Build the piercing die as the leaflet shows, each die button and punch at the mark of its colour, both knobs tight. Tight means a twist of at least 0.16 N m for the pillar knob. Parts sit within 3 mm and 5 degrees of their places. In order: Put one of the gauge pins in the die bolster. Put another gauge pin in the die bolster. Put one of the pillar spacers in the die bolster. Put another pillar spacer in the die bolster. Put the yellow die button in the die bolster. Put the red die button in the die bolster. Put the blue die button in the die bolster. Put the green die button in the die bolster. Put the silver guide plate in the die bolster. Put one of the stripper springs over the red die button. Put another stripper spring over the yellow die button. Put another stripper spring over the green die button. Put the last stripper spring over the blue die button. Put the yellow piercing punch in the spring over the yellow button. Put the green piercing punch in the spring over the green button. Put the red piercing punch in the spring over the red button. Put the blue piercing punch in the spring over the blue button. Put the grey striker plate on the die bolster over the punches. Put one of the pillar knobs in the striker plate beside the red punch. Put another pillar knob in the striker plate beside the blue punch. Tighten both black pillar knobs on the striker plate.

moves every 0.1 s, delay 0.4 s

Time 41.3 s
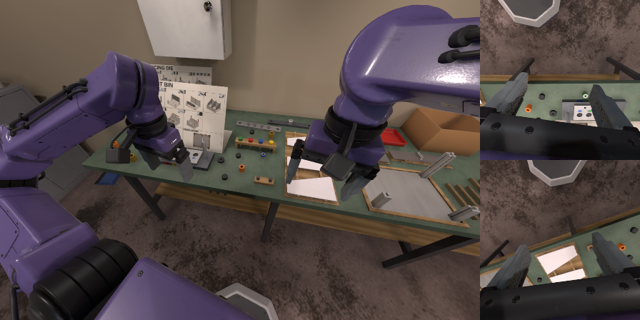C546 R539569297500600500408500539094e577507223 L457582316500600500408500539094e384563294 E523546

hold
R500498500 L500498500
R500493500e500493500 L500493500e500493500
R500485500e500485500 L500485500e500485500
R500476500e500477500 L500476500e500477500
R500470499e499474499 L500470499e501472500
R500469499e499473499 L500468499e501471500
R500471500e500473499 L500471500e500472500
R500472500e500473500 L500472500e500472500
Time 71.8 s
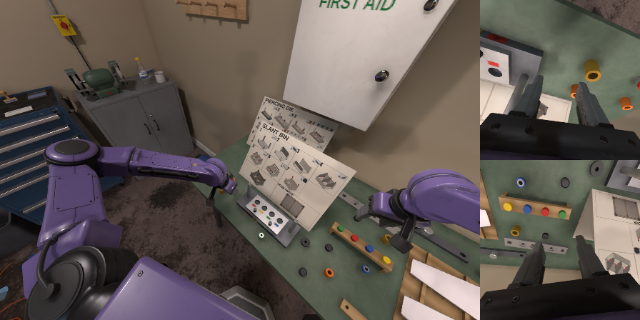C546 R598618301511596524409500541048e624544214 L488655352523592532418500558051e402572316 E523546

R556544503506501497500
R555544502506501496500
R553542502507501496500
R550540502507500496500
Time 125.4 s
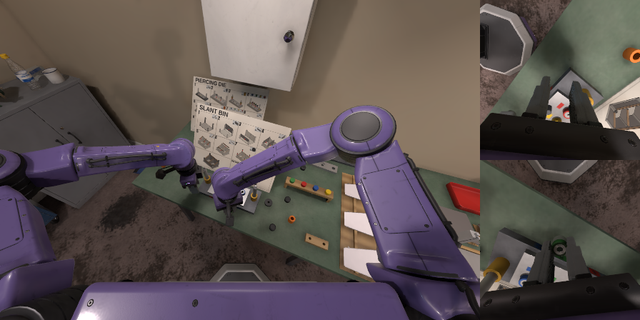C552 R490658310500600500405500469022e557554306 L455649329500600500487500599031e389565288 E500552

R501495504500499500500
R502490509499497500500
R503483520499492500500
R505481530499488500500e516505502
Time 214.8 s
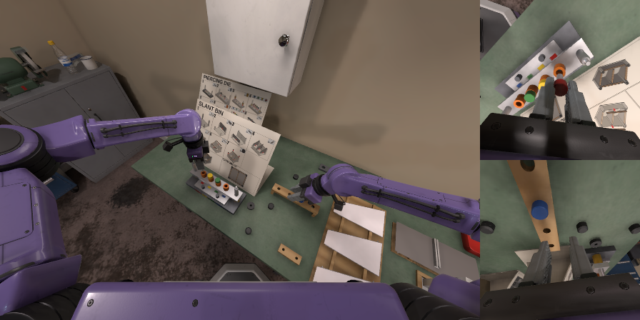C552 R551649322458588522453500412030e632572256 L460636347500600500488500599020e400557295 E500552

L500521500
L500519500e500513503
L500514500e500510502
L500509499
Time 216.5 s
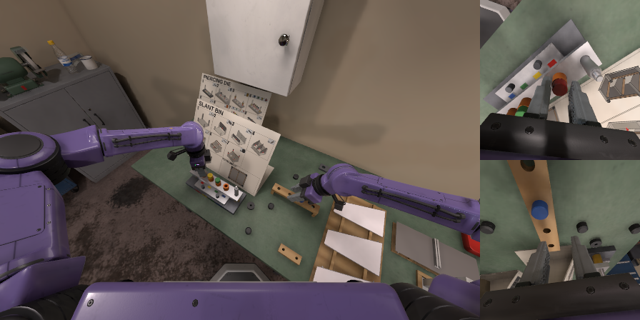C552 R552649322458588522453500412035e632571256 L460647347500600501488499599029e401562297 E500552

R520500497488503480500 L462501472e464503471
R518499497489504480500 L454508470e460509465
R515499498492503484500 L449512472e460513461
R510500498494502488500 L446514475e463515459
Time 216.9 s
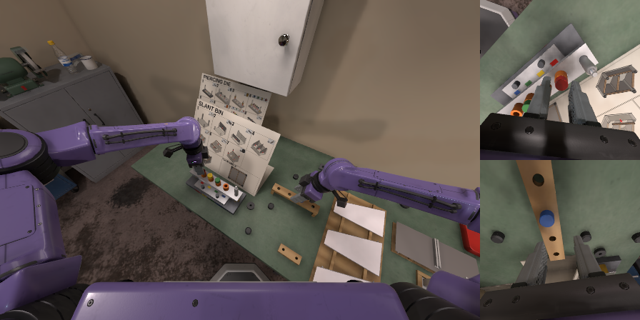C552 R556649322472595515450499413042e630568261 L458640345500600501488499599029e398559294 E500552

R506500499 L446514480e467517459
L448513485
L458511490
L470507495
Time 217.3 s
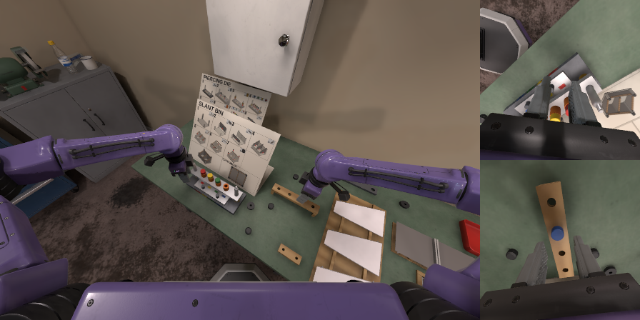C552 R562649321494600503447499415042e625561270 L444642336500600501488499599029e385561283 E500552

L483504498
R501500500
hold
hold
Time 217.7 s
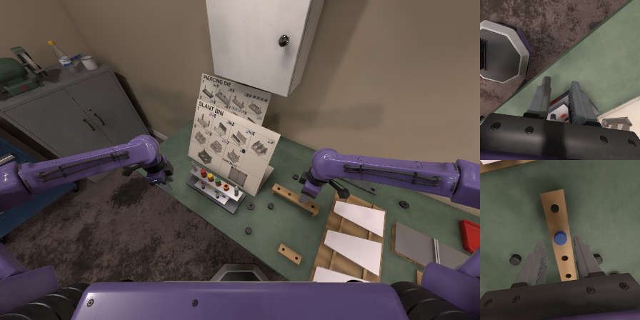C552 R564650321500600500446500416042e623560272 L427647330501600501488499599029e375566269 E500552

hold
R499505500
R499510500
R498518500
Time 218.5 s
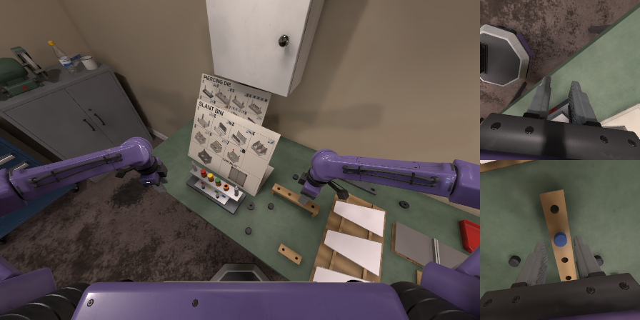C552 R564652321500600500446500416042e623560273 L422648329500600501488499599029e373567267 E500552

R500503500 L500499499
hold
hold
R500500500500500500460
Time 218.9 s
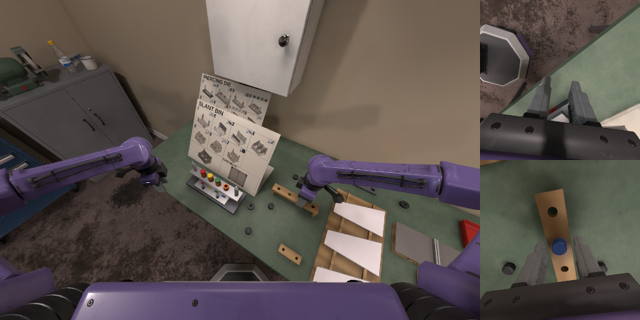C552 R563658320500600500446500416042e622562275 L422648329500600501488499599029e373567266 E500552

R500500500500500500460
R500500500500500500473
hold
R500499500
R500494500
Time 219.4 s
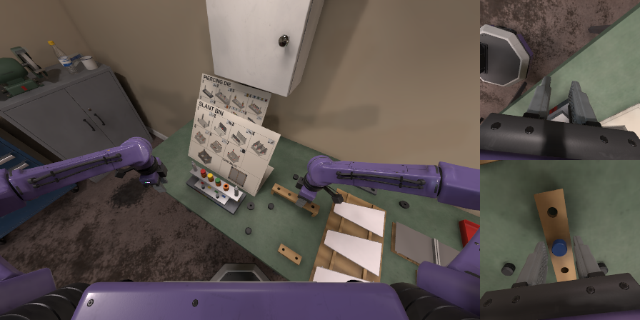C552 R563658320500600500446500416027e622563276 L422648329500600501488499599029e373567266 E500552

R500487499
R500477500
R500471500
R500472500
R500477499
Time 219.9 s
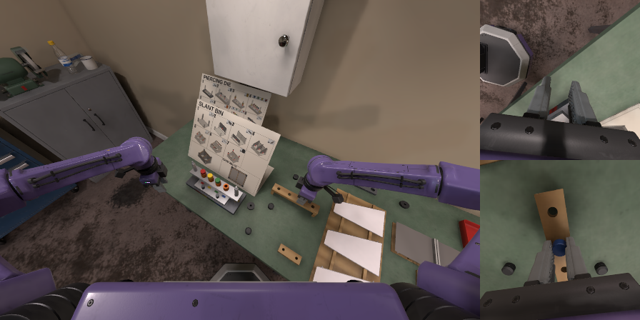C552 R563658320500600500446500416020e622563275 L422648329500600501488499599029e373567266 E500552

R500486499
hold
hold
hold
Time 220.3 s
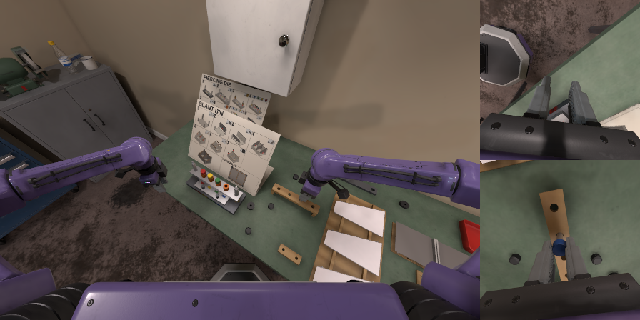C552 R563649321500600500446500416020e623560272 L422648329500600501488499599029e373567267 E500552

R494499502500502499500
R485497503500504499500e491496513
R470495506500508500500
R457492509500511500500
R447490512500514501500
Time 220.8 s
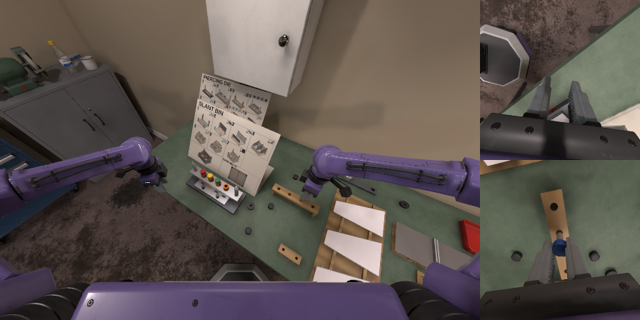C552 R563646320500600500446500416020e624558271 L422648329500600501488499599029e373567266 E500552

R442489514500515500500e456482539
R440489515500515501500
R439489516500515501500
R439489516501515501500e448487529
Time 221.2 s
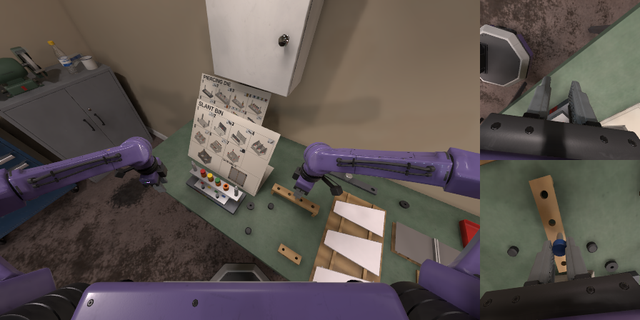C552 R555645322501600500440500420020e618555278 L422647329500600501488499599029e373567266 E500552

R439489515501516501500e447491526
R439489513501516501500e447494522
R439489511500516501500e446493517
R440490508500516500500e446496514
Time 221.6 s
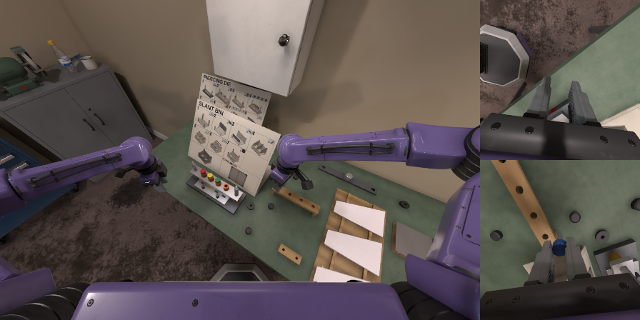C552 R535641327501600499427500432020e602549291 L422647329500600501488499599029e373567266 E500552

R440491505500515500500
R441494500501515501500
R444496497501514501500
R455498495501512501500e461502502
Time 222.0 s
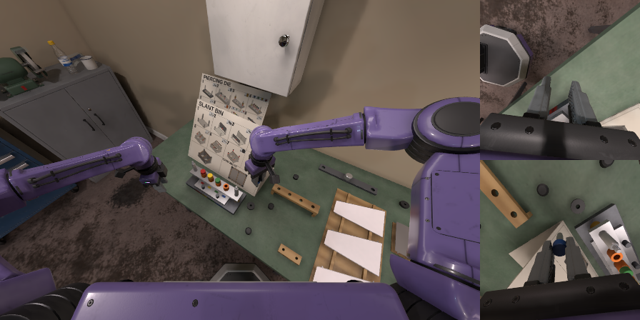C552 R515638332501600500415500447020e583546300 L422647329500600501488499599029e373567266 E500552

R468499496500508501500
R483500497500505501500
hold
L501500500
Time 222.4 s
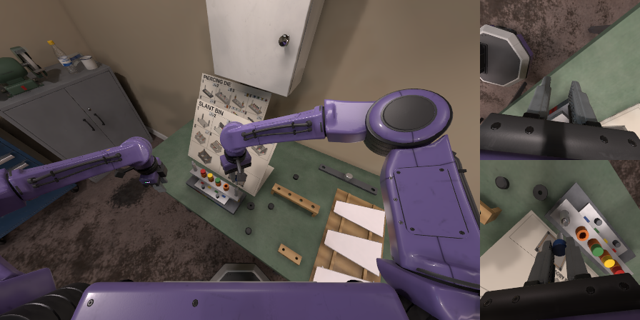C552 R495635332501600500407501463020e564545302 L422647329500600501488499599029e373567266 E500552

hold
hold
R499501501
R499502501
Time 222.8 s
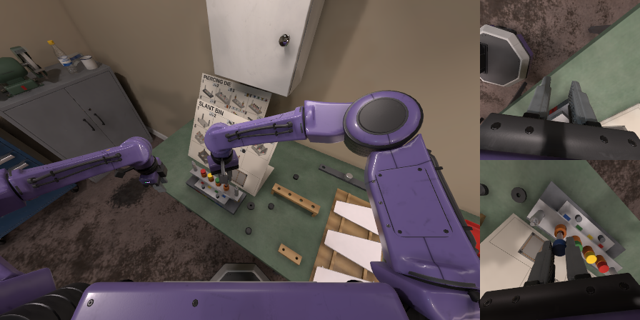C552 R486635331500600500405500470020e557546303 L422647329500600501488499599029e373567266 E500552

R499506501
R499509500
R500515500
R500520500
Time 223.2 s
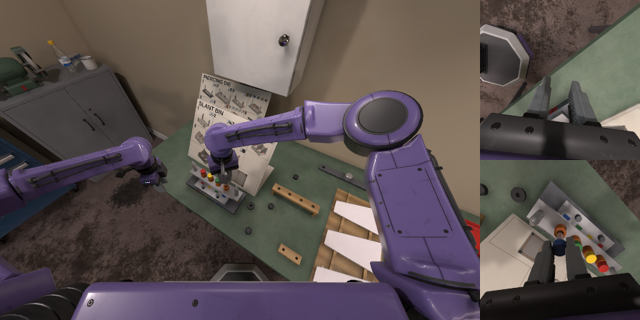C552 R486635332500600500404500470020e557546303 L422647329500600501488499599029e373567266 E500552

R501523499
R501523499
R500517500
R500511500
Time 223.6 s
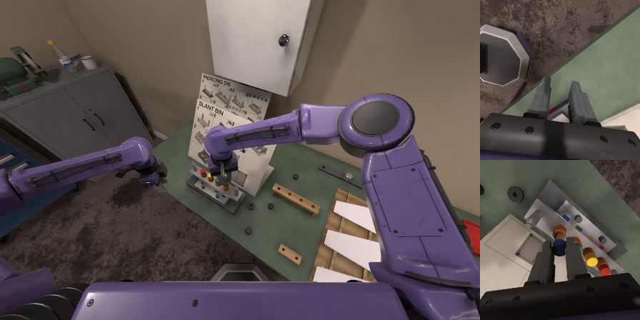C552 R486639332500600500404500470020e556547303 L422647329500600501488499599029e373567266 E500552

R500505501
hold
hold
hold
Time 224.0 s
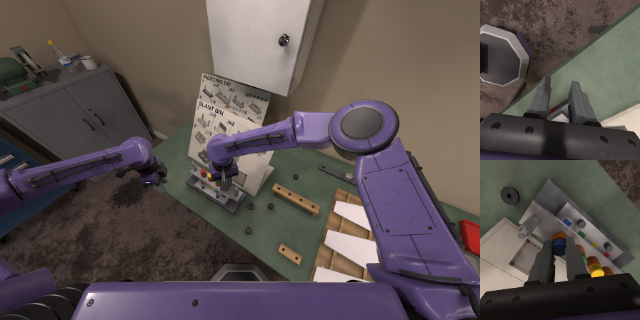C552 R486646332500600500405500470020e555551304 L422647329500600501488499599029e373567266 E500552

R500500500500500500515
R500500500500500500508
hold
hold
R500498499
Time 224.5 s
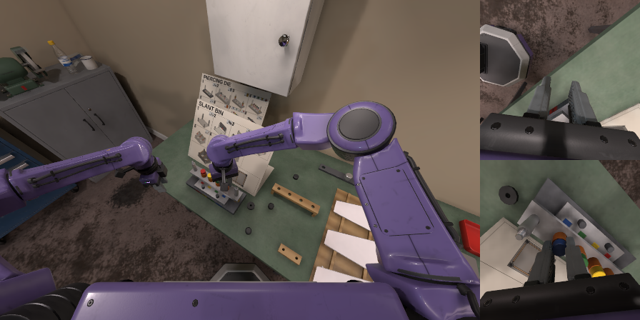C552 R486647332500600500404500470020e554552305 L422647329500600501488499599029e373567266 E500552

R500493499e503498500
R502485500e506493498
R504475500e509487496
R513467500e516481494
R524464498500502500500e528476491
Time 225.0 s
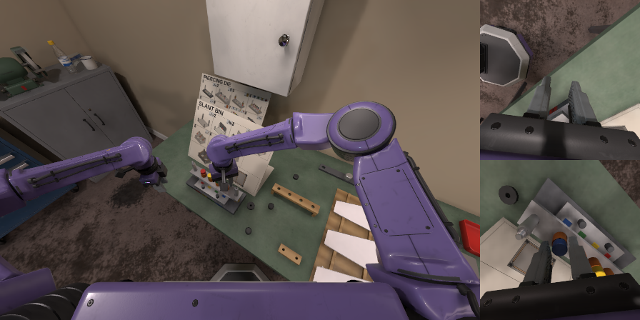C552 R486647332500600500404500470028e554552305 L422647329500600501488499599029e373567266 E500552

R539470498500503499504e538477490
R552481498500504499500e546482489
R561493500500504499508e551488488
R565503502500505500500e552495488
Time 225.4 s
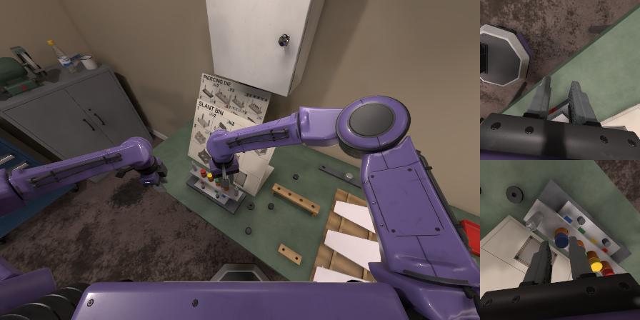C552 R487640332500600500404500470028e557548303 L422648329500600501488499599029e373567266 E500552

R565509504499505500505e551500487
R565511505499505500500e549503485
R566512506499505499505e547506484
R566512507500505499500e546508482
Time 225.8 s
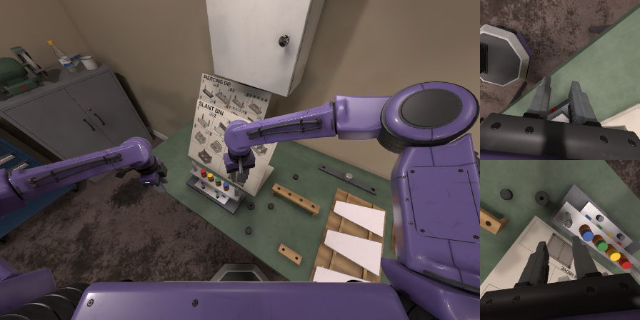C552 R502632331500600501403500474036e572541300 L422648329500600501488499599029e373567267 E500552

R566512509500505499503e544510481
R566513510500505499500e542512479
R566513510500505499500e538514479
R565513511500505499500e535514478
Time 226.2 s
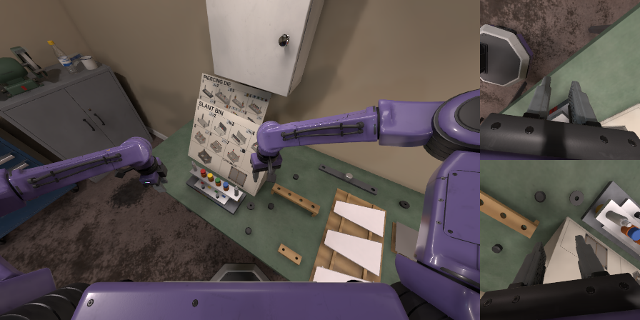C552 R524635333500600500402500480046e589541295 L422647329500600501488499599029e373567266 E500552

R565512513500504499500e532514478
R565512513500504500500e529516479
R565512514500505500500e526517480
R565512514500505500500e522518483
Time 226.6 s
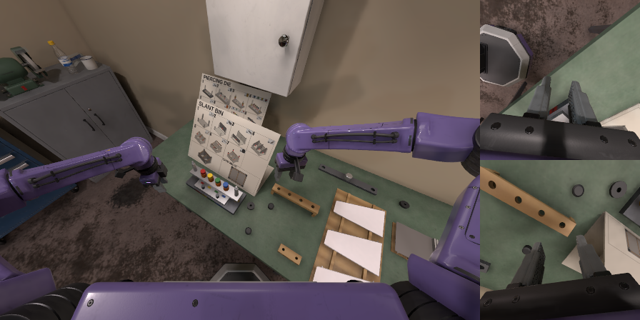C552 R547639336500600500401500486049e604546288 L422648329500600501488499599029e373567266 E500552

R564512515500505499500e518516485
R564512515500505499500e515516487
R564512514500505499500e512515490
R564512514500505499500e510516492
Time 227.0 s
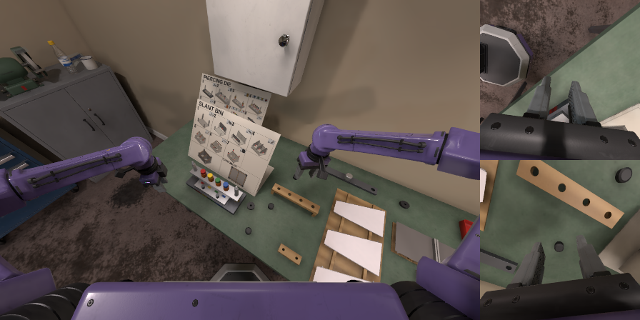C552 R569643341500600500400500491049e615551280 L422648329500600501488499599029e373567266 E500552

R564512513500505499500
R563512514500505499500
R562511513500505500500
R561511512500504500500
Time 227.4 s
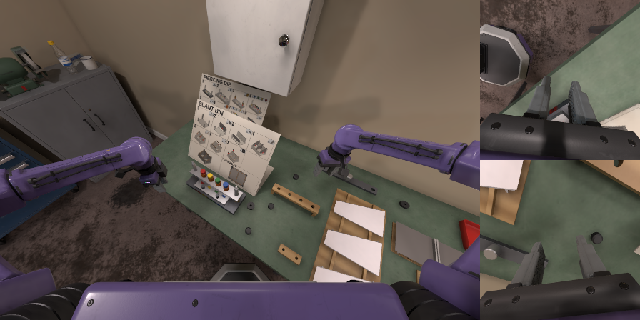C552 R591648346500600500400500497049e620557276 L422648329500600501488499599029e373567266 E500552

R553510509501504499500
R540508507501503499500
R525505505
hold
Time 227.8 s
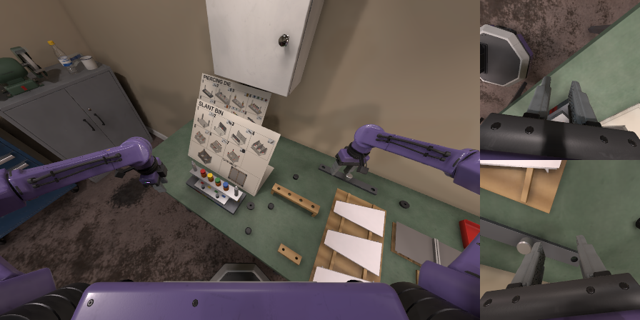C552 R613652351500600499400500503049e622561275 L422647329500600501488499599029e373567266 E500552

R504500501
hold
hold
R500505500
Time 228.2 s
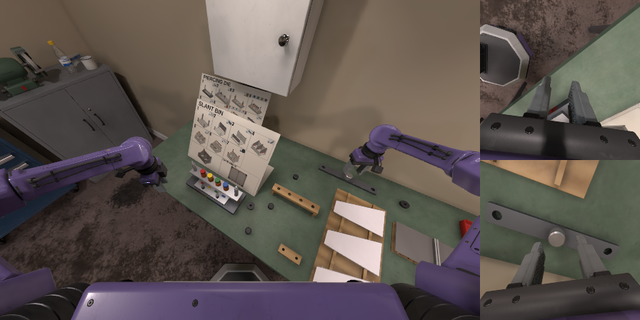C552 R628655353500600500400500507049e621565277 L422647329500600501488499599029e373567266 E500552

R499512499
R499522499
R499527499e498515506
R499525500e497513506
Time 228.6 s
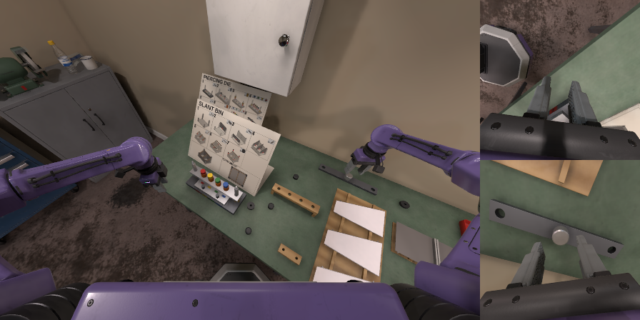C552 R629655353500600500400500507049e621565277 L422647329500600501488499599029e373567266 E500552

R500518500
R500510500
hold
hold
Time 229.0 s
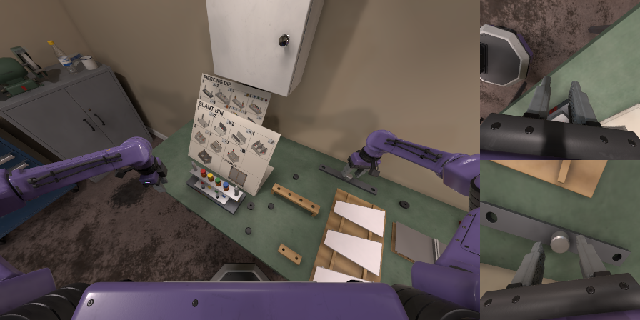C552 R629662353500600500400500507049e620568279 L422647329500600501488499599029e373567266 E500552

hold
R500500500500500500460
R500500500500500500460
R500500500500500500462
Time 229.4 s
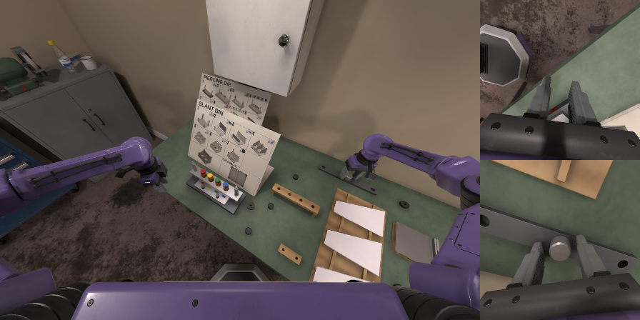C552 R629666353500600500400500507049e620570280 L422648329500600501488499599029e373567266 E500552

hold
R500499500
R500495500
R500489500
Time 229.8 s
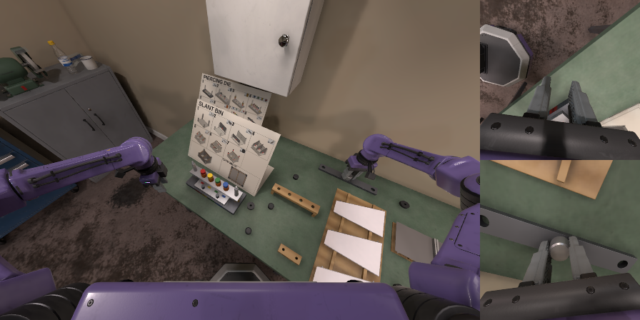C552 R629666353500600500400500507029e620570280 L422648329500600501488499599029e373567266 E500552

R500480500
R500472501
R499471500
R498473500
R499482500
hold
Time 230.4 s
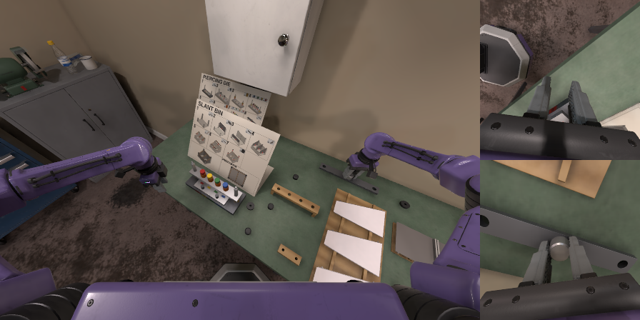C552 R629663353500600500400500507029e619569279 L422647329500600501488499599029e373567266 E500552

hold
hold
R499495499
hold
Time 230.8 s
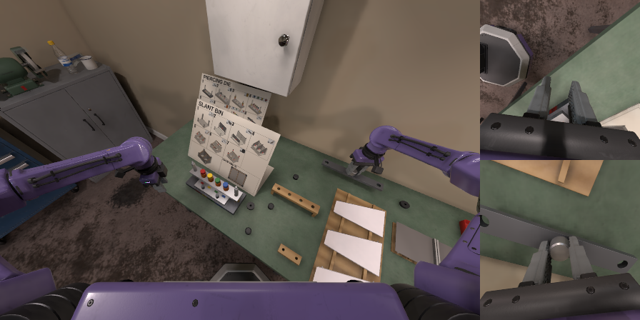C552 R629656353500600500400500507029e621566277 L422647329500600501488499599029e373567266 E500552

R496494497
R492492493
R482488484
R470482474e515491473
R458478466e518493465
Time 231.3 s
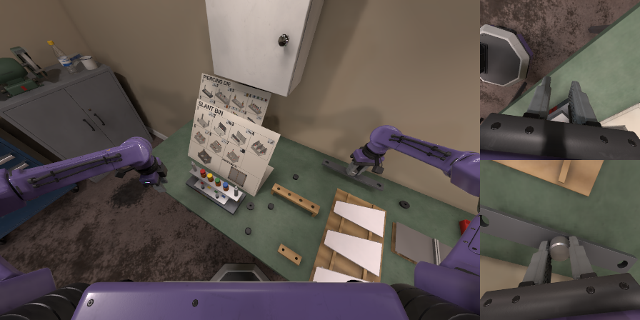C552 R629656353500600500400500507029e621565277 L422647329500600501488499599029e373567266 E500552

R450476461
R445476461
R443476463
R441476466
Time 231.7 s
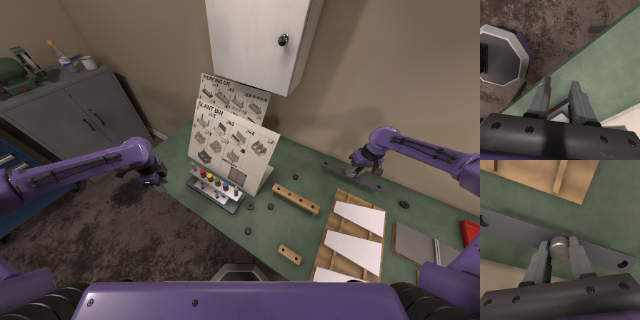C552 R624654349501600500400501507029e623563272 L422648329500600501488499599029e373567266 E500552

R440475469e503497489
R438475472
R437475476
R436476480
